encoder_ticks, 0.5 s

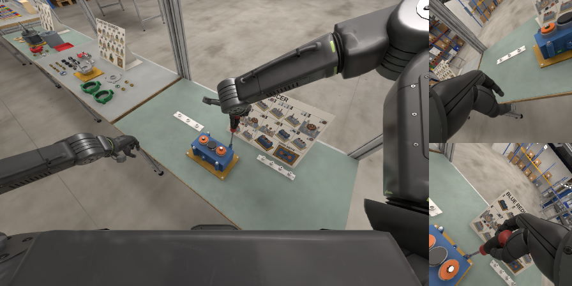R joints 119 18 -127 113 71 -73 124, 505 -77 1146, 0 0 -100, 89 -46 0, 24, tips 12 21 104, 21 57 105, 5 57 105, -9 35 47, -18 35 43. L joints 35 87 -61 127 42 -42 50, 421 323 1042, 0 0 -100, -99 17 0, 10, tips 13 -24 105, 13 -56 106, 5 -37 62, -9 -34 55, -18 -33 50. Torso joints 892. Base. Head 0 56. Camera 125 1 1550, 56 0 -83, 0 -100 0
3397,2251,601,3329,2861,1218,3459,24,12,21,104,21,57,105,5,57,105,-9,35,47,-18,35,43,2445,3035,1350,3492,2528,1566,2612,10,13,-24,105,13,-56,106,5,-37,62,-9,-34,55,-18,-33,50,892,0,0,2048,2048,2684

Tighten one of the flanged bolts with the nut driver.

3406,2311,585,3374,2772,1323,3311,31,12,17,104,21,60,105,5,60,105,-9,35,47,-18,35,43,2445,3034,1350,3492,2527,1564,2613,10,13,-23,105,13,-55,106,5,-36,62,-9,-34,55,-18,-33,50,892,0,0,2048,2047,2684
